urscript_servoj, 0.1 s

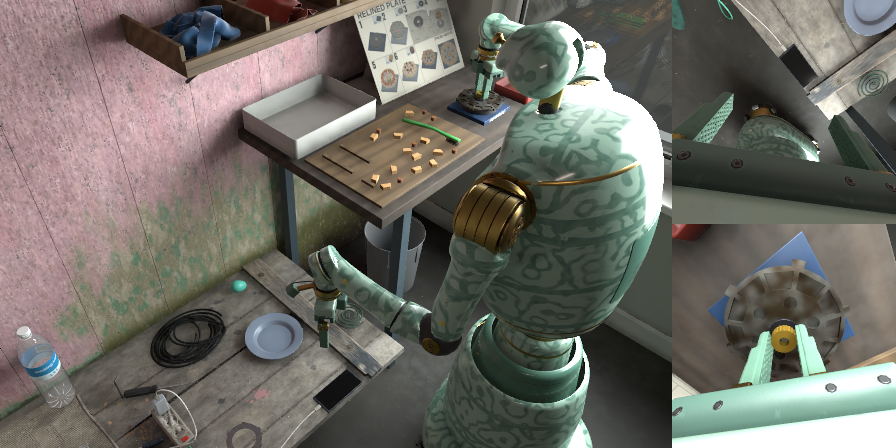R joints 81 78 -65 78 121 -111 155, 477 -578 883, 1 0 -100, -86 51 -1, 27. L joints 14 6 4 102 54 -131 73, 422 292 630, 0 0 -100, 47 -88 0, 110. Torso joints 230. Base. Camera -139 991 1746, 46 -60 -66, -80 -61 0
servoj([1.4059, 1.3636, -1.1395, 1.3599, 2.1137, -1.9451, 2.7125]) # right
rq_move(192) # right
servoj([0.2460, 0.1059, 0.0653, 1.7830, 0.9351, -2.2809, 1.2743]) # left
rq_move(0) # left
set_torso([0.230])
set_base([0.000, 0.000, 0.0000])

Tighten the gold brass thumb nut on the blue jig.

servoj([1.4039, 1.3672, -1.1408, 1.3657, 2.1168, -1.9439, 2.7111]) # right
rq_move(213) # right
servoj([0.2452, 0.1059, 0.0659, 1.7845, 0.9356, -2.2815, 1.2743]) # left
set_base([0.000, 0.000, 0.0001])
